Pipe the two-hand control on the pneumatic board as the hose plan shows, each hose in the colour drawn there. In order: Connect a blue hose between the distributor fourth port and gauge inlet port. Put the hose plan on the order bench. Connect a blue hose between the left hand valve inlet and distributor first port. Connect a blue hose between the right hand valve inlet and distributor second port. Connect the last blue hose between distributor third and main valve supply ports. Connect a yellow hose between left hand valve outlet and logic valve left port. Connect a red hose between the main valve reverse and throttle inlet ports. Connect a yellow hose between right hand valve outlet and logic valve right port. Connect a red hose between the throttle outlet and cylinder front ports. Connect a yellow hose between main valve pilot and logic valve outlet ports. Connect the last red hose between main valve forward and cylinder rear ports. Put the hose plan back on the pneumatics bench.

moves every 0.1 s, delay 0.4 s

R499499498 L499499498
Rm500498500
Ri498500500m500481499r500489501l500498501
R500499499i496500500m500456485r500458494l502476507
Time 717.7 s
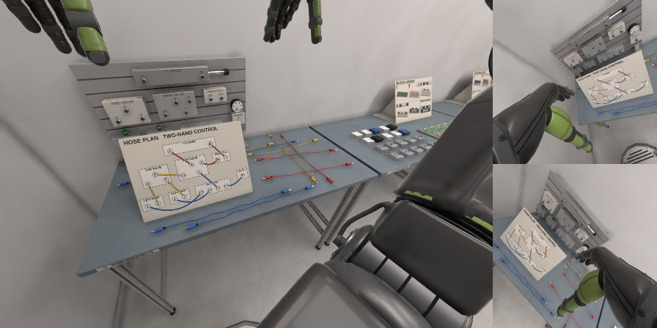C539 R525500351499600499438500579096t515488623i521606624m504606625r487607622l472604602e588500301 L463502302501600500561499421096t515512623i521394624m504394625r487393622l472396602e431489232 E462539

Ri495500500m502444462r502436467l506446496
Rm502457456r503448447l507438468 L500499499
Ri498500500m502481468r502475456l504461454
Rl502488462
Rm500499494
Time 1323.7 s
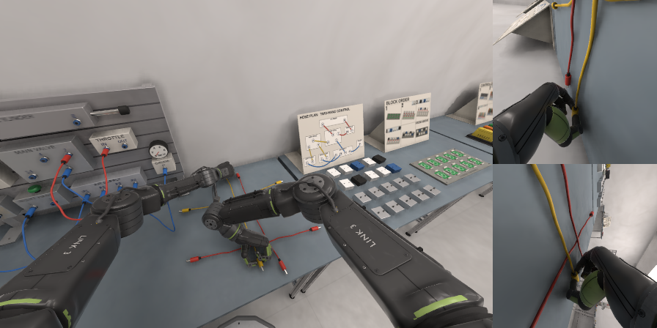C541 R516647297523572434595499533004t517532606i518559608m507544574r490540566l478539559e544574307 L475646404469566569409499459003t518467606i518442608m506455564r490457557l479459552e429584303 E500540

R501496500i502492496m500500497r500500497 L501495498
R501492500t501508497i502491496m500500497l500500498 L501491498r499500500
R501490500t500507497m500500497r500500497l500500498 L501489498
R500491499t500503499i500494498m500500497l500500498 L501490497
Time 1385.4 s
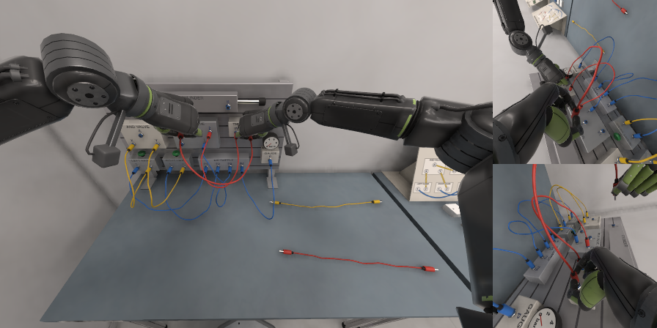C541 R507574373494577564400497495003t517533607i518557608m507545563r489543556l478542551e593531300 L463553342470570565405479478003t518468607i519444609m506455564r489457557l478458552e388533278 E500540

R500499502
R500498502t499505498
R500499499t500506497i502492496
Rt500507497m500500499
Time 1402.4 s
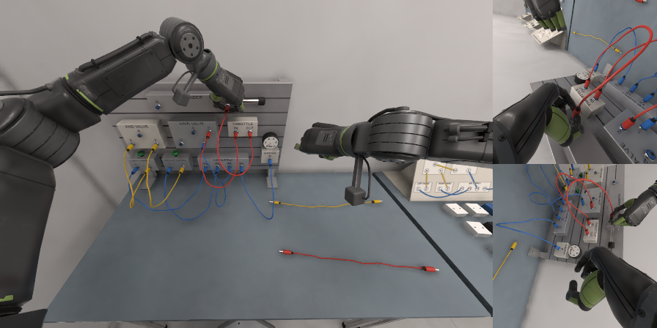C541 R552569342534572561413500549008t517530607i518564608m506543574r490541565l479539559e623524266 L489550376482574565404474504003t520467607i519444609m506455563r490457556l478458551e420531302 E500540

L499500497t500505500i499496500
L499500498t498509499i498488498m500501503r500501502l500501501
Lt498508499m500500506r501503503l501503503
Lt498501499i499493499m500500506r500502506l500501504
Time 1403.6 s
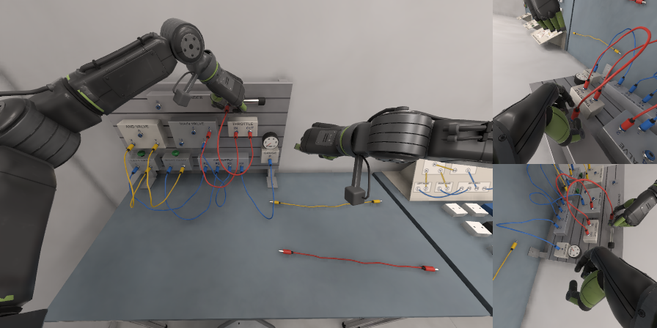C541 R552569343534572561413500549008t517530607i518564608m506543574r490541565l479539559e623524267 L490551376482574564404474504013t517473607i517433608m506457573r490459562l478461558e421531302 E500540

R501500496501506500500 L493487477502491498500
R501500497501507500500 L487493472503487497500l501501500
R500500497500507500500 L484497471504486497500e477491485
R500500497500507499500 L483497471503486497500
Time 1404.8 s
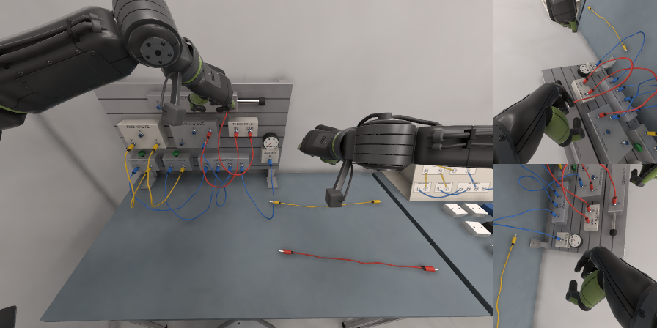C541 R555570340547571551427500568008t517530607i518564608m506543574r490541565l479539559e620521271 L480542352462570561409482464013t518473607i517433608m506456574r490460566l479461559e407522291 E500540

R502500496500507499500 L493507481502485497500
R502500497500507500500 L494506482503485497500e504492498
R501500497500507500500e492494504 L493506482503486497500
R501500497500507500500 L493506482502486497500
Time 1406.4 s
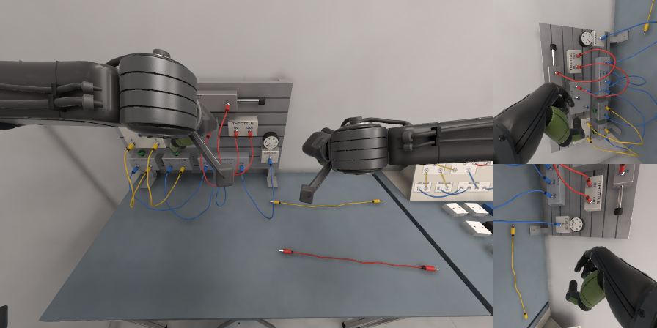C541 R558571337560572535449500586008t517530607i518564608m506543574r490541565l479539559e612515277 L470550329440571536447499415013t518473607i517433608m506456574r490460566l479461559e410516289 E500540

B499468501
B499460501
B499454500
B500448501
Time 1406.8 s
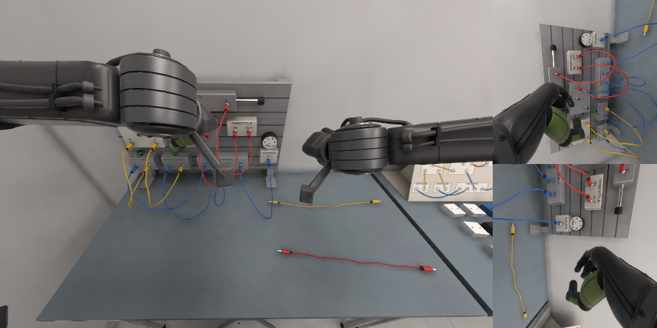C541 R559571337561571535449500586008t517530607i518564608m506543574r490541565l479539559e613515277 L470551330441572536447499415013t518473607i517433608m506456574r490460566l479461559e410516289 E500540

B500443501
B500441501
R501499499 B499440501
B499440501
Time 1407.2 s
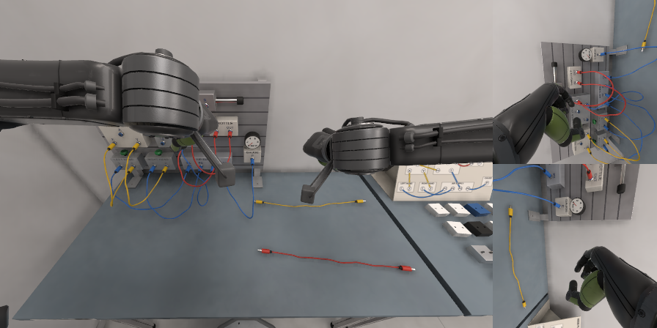C541 R559571337560572535449500586008t517530607i518564608m506543574r490541565l479539559e610516277 L470550329440571536447499415013t518473607i517433608m506456574r490460566l479461559e408515289 E500540

B499440501
B500444501
B500449501
B500456501
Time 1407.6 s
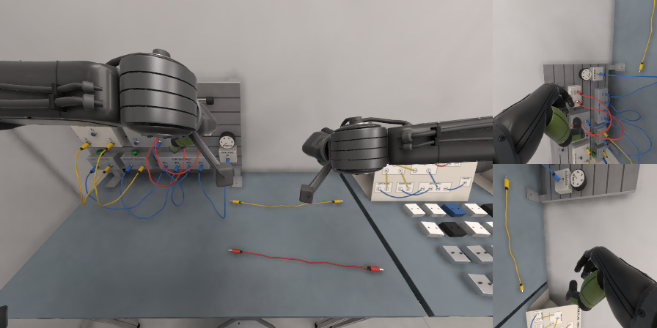C541 R558571337560572535449500586008t517530607i518564608m506543574r490541565l479539559e609515277 L470551329440571536447499415013t518473607i517433608m506456574r490460566l479461559e406516289 E500540

B499463501
B499471501
B500480500
B500489500
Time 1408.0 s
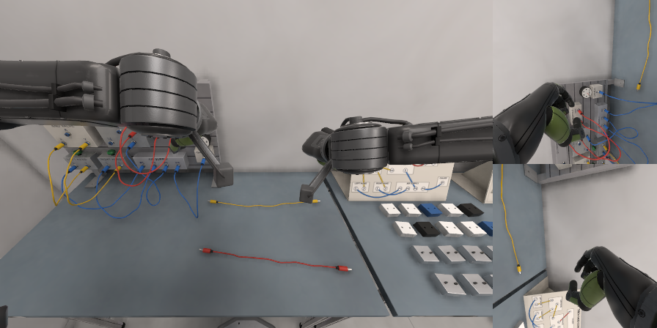C541 R558571337560572535449500586008t517530607i518564608m506543574r490541565l479539559e611515277 L469550330440571536447499415013t518473607i517433608m506456574r490460566l479461559e408516289 E500540

hold
hold
hold
hold
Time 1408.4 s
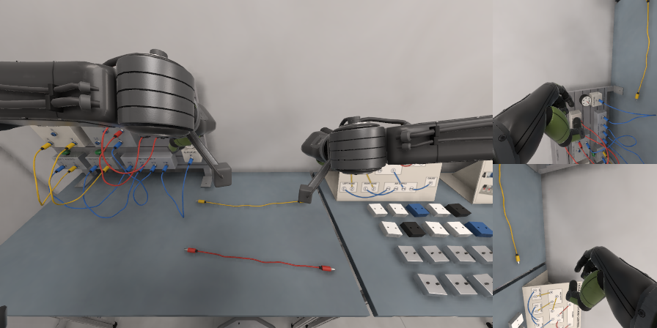C541 R557571337560572535449500586008t517530607i518564608m506543574r490541565l479539559e610515277 L469550329440571536447499415013t518473607i517433608m506456574r490460566l479461559e408516289 E500540

hold
R502504501500501500500t500497500i499503500 L501506501500499500500
R501510504500503500500 L499515505500497500500
R501518507500504500500 L498524509500496500500
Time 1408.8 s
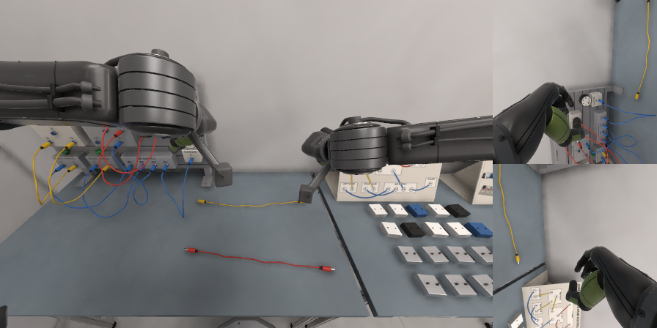C541 R558571337560571535449500586008t517530607i518564608m506543574r490541565l479539559e612515277 L470551329440572536447499415013t518473607i517433608m506456574r490460566l479461559e410516289 E500540

R501522508500505500500 L497530512500495500500
R502526509500506500500 L498535514500495500500
R503527510500506500500 L499537514500494500500
R504529510501507500500e489511517 L499538514501494500500e509517513
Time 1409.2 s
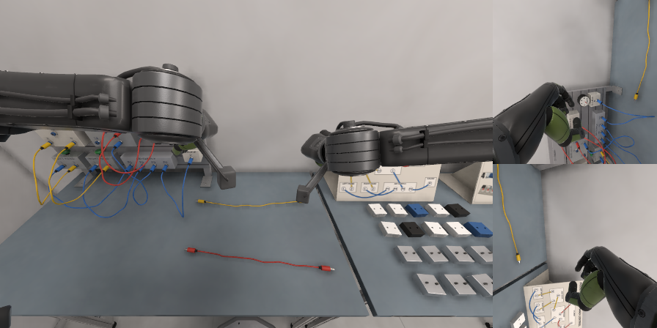C541 R558574338561572534452500588012t517528606i517566608m506543574r490541565l479539559e611516279 L469555331439571535450499414013t518473607i517433608m506456574r490460566l479461559e410517290 E500540

R504528510501507500500 L499538514501494500500
R504528509500506500500 L499538514500494500500
R503528510500506500500 L499538514500494500500
R503528511500507500500 L499538514501494500500
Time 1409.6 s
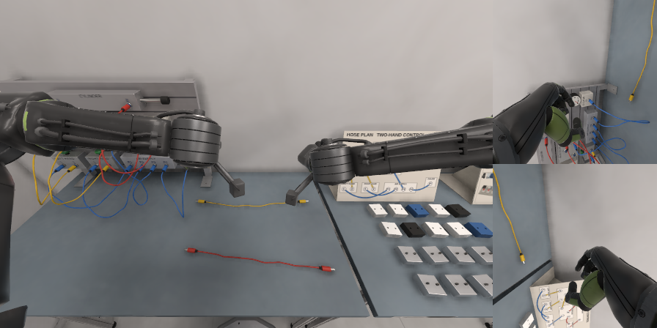C541 R560585342564572528459500591013t517527607i517567608m506543574r490541565l479539559e608521285 L469570337436572529457498410013t518473607i517433608m506456574r490460566l479461559e413524296 E500540

R503528511500507500500e493526516 L499538514501494499500e511521510
R504528510501506500500 L498537515500494499500
R504529509501506500500 L498537514500494500500
R504528509500507500500 L495537513500495500500
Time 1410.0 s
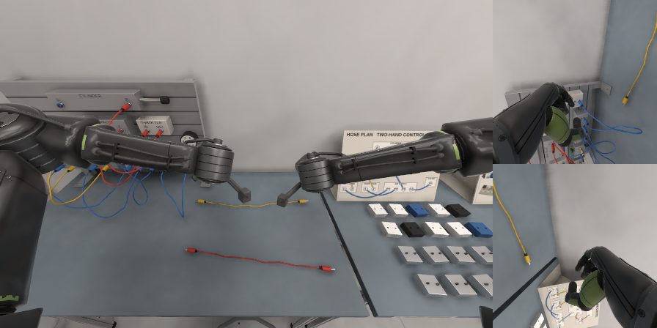C541 R562598347566572521469500595013t517527607i517567608m506543574r490541565l479539559e603527292 L468587344434571523466499406013t518473607i517433608m506456574r490460566l479461559e417533301 E500540

R504528510500507500500 L492536512501496500500
R503528511501506500500 L488536511501496500500e503520503
R503528510501506500500 L488537511500496499500
R504527510500506500500 L488537511500496499500
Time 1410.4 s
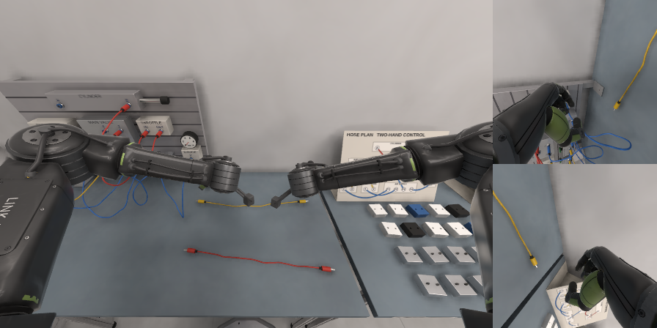C541 R563610351568572516477500597013t517527607i517567608m506543574r490541565l479539559e600537298 L467602349432571517474499403013t518473607i517433608m506456574r490460566l479461559e422542305 E500540

R504528509500506500500 L487537510500496500500
R503529506500505500500e493530504 L485535509501497500500e502520500
R501529502 L483533507501498500500
R501527500 L484530504
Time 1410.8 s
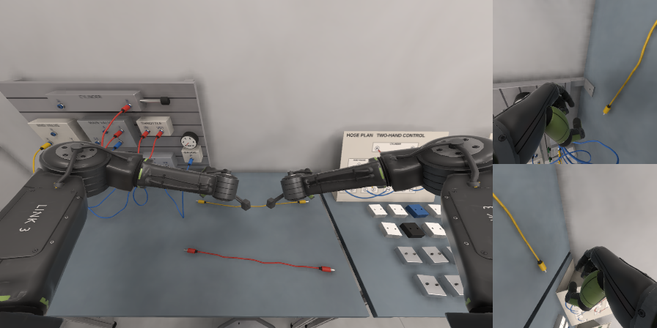C541 R566624356569571508489500599013t517527607i517567608m506543574r490541565l479539559e595546302 L463621355431572512481499402013t518473607i517433608m506456574r490460566l479461559e424552307 E500540

R499523500501500500500 L486527501
R499519499 L491522499
R499512499 L496515499
R500505499 L500507499
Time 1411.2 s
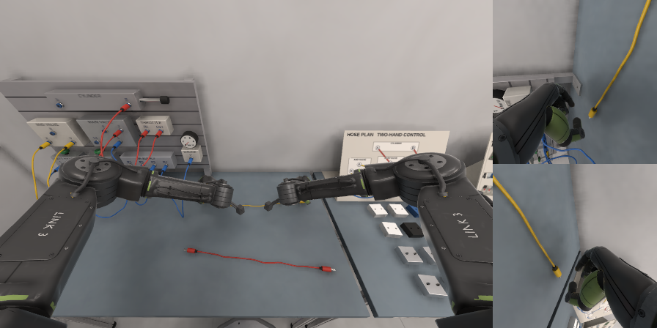C541 R567636358570571503494501600013t517527607i517567608m506543574r490541565l479539559e592557304 L456635359431571509485499401013t518473607i517433608m506456574r490460566l479461559e424561306 E500540

R500501499
hold
hold
hold
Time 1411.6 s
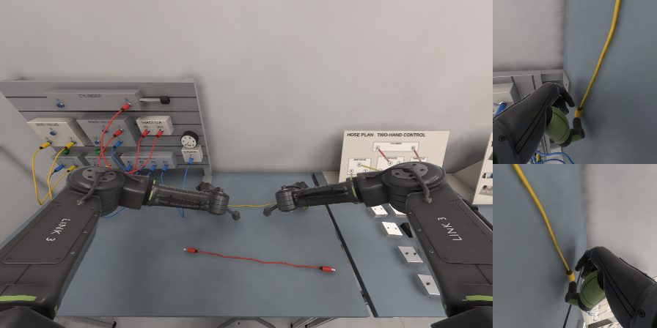C541 R566644358570571504495500600013t517527607i517567608m506543574r490541565l479539559e590563305 L453644359431571510485499401013t518473607i517433608m506456574r490460566l479461559e423567305 E500540

hold
L499499499500499500500
L497500499
L498501499
L498502499
L500502499
L500502499
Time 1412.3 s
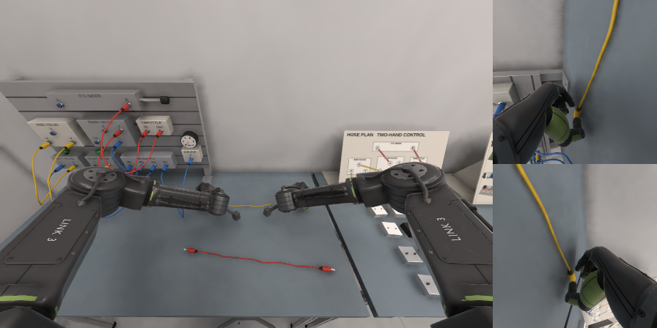C541 R566644359570571504494500600013t517527607i517567608m506543574r490541565l479539559e589563305 L453644359431571509486499401013t518473607i517433608m506456574r490460566l479461559e423567305 E500540

L500502499e503499501
L500502499
L500502499
L500499499i500501500
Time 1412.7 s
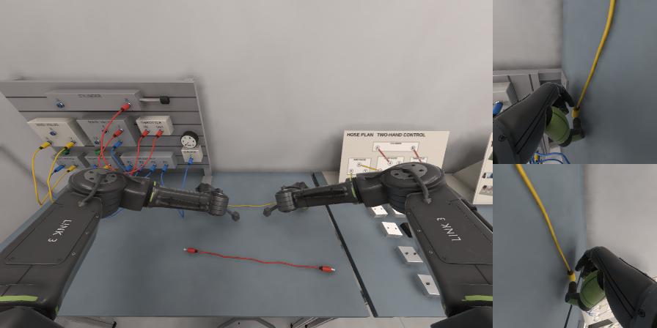C541 R566644359570571504494500600013t517527607i517567608m506543574r490541565l479539559e589563305 L452646359431571509486499401013t518473607i517433608m506456574r490460566l479461559e423568305 E500540

hold
L499499499
hold
hold
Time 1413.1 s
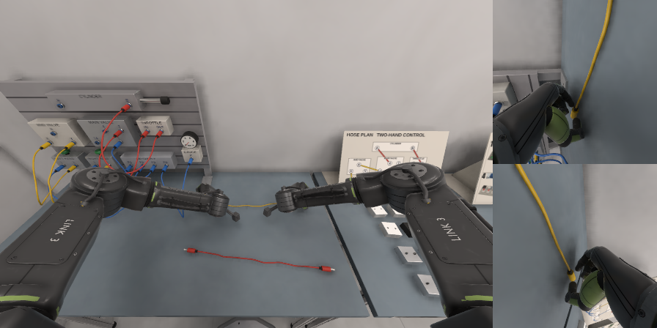C541 R566644359570571504494500600013t517527607i517567608m506543574r490541565l479539559e589563305 L452646360431571509486499401013t517473606i517433608m506456574r490460566l479461559e424568306 E500540

R500498499
Lt500499500i500501500
Lt500495500i500505500
hold
L500500499i501505500
Li501505500
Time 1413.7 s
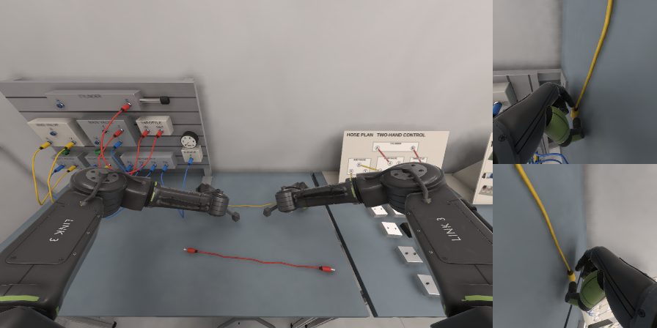C541 R566644359570571504494500600013t517527607i517567608m506543574r490541565l479539559e589563305 L452646359431571509486499401012t517473606i517434608m506456574r490460566l479461559e424568306 E500540

Lt500499500i500505500
Lt500503500i500505500
Li500503500
Lt501498498i501502498
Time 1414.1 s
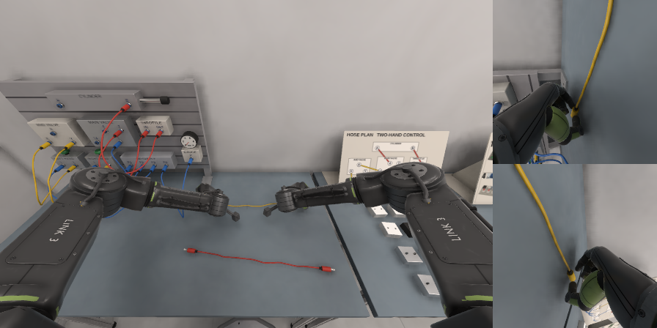C541 R566644359570571504494500600013t517527607i517567608m506543574r490541565l479539559e589563305 L452646359431571509486499401006t517468606i518438608m506456574r490460566l479461559e424568306 E500540

Lt501493498i501505497m500500497r500500497l500499498
Lt501491497i501507496l501500497
Li501507497m500500497r500500497
Lm500500497r500500497l501500497
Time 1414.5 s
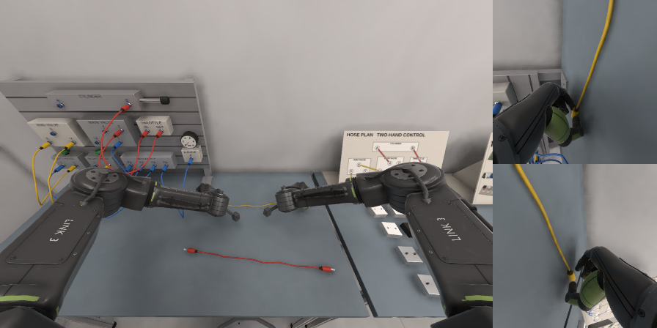C541 R566644359570571504494500600013t517527607i517567608m506543574r490541565l479539559e589563305 L452646359431571509486499401006t517470606i518442608m506456574r490460566l479461559e424568306 E500540

Lt501493497i502508496m500500497
L499500499m500500497r500500497l500500498
Lm500500497r500499497l500500498
R499500499
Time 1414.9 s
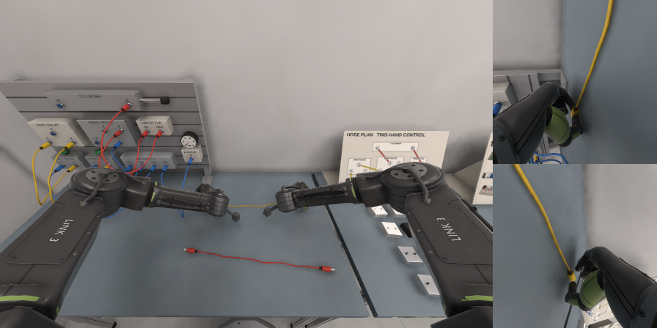C541 R566644359570571504494500600013t517527607i517567608m506543574r490541565l479539559e589563305 L452646359431571509486499401002t518467606i518442607m506456571r490460563l479461557e424568306 E500540

R498501499 Lt500494497m500500497r500499497l500499498
R498502500
R499502500 Lm500500497r500499498
R499502499 Lm500499498l500499499
